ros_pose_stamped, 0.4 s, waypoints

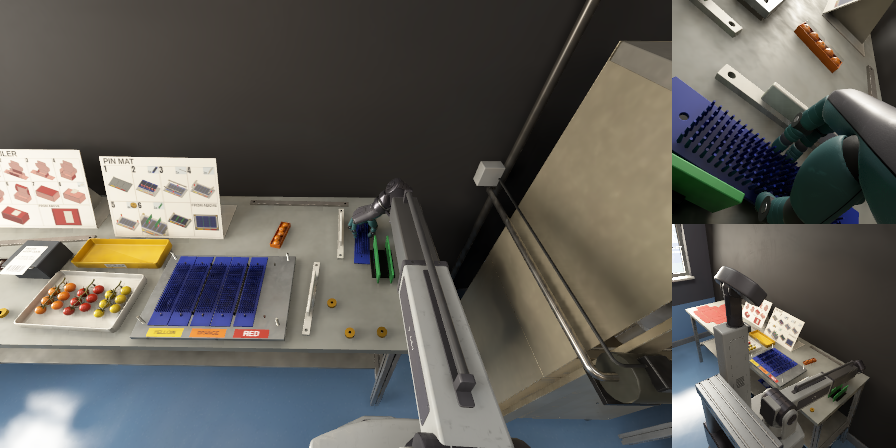R 765 94 29, -1 -1 -100, 5 100 -1, 38, tips 15 18 122, 23 71 123, 6 71 123, -8 29 69, -17 30 60. Base. Head 1 46. Camera 35 173 832, 70 2 -72, 3 -100 0
pose: {position: {x: 0.7652, y: 0.0940, z: 0.0289}, orientation: {x: -0.023, y: -1.000, z: 0.003, w: 0.003}}
gripper: {position: 0.0379}
thumb: {thumb_x: 0.0151, thumb_y: 0.0182, thumb_z: 0.1218}
index: {index_x: 0.0235, index_y: 0.0711, index_z: 0.1230}
middle: {middle_x: 0.0063, middle_y: 0.0713, middle_z: 0.1228}
ring: {ring_x: -0.0083, ring_y: 0.0293, ring_z: 0.0694}
little: {little_x: -0.0165, little_y: 0.0303, little_z: 0.0599}
base: {forward: 0.0000, left: 0.0000, turn_left: 0.000}
head: {pan: 0.025, tilt: 0.800}

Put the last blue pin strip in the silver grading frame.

pose: {position: {x: 0.7623, y: 0.0982, z: 0.0876}, orientation: {x: -0.023, y: -1.000, z: 0.003, w: 0.003}}
gripper: {position: 0.0233}
thumb: {thumb_x: 0.0170, thumb_y: 0.0363, thumb_z: 0.1177}
index: {index_x: 0.0224, index_y: 0.0611, index_z: 0.1211}
middle: {middle_x: 0.0062, middle_y: 0.0611, middle_z: 0.1197}
ring: {ring_x: -0.0082, ring_y: 0.0289, ring_z: 0.0644}
little: {little_x: -0.0162, little_y: 0.0303, little_z: 0.0583}
base: {forward: 0.0000, left: -0.0002, turn_left: 0.000}
head: {pan: 0.027, tilt: 0.800}
